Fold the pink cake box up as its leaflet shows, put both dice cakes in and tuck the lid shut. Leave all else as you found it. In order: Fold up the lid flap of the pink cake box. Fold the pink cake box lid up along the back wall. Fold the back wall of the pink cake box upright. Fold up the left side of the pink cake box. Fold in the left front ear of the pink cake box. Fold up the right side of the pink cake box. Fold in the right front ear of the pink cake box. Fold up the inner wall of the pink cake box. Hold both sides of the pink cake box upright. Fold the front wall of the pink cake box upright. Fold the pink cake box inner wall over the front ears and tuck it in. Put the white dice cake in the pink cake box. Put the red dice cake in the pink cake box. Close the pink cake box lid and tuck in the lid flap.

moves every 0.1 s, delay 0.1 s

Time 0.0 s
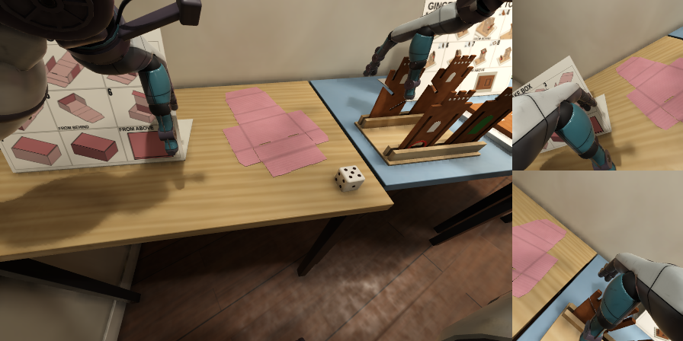C549 R589557380500600500468500595119t521487652i530630654m506630654e666497263 L457555328500600500532500405119t521514652i530370654m506370654e366549273

hold
R491498499 L509500502e503490505
R478496497 L522501505e508475512
R467495496 L532501507e512462517
R464495496 L534501509e515459518
R462496497 L532501513e515459516
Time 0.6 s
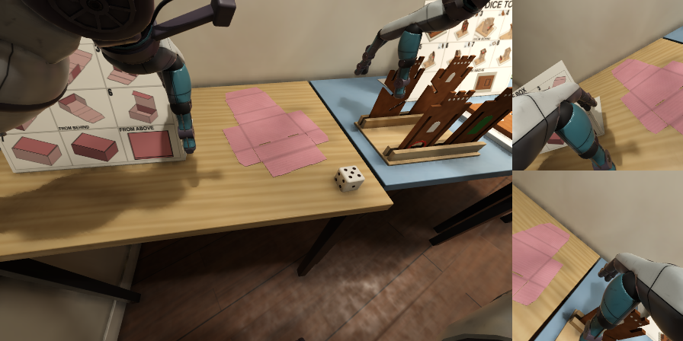C549 R579555378500600500468500595119t521487652i530630654m506630654e664495266 L466555330500600500532500405119t521514652i530370654m506370654e368540277

R462497499500499500500 L529501518500501499500e515460513
R462500503500498500500 L523503523499502499500e512461508
R465503509499497501500 L516505529499503499500e510464504
R467507513499496501500 L508507533499503499500e506477502
R468511516498496500500 L503509534499503498500e503494502
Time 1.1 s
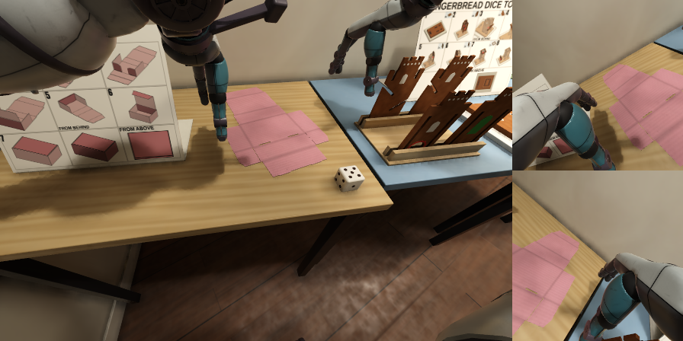C549 R561555380501600499465502594119t521486652i530630654m506630654e654483277 L478557341499600498530498404119t521514652i530370654m506370654e376520283

R468512517499496500500 L501509534499503498500e503505504
R468511519499496500500 L500509534499504499500
R469512519499496500500 L501510534499504499500
R470512519499496500500 L502510535499503499500
R470512518499496500500 L501511535499503499500e508509508
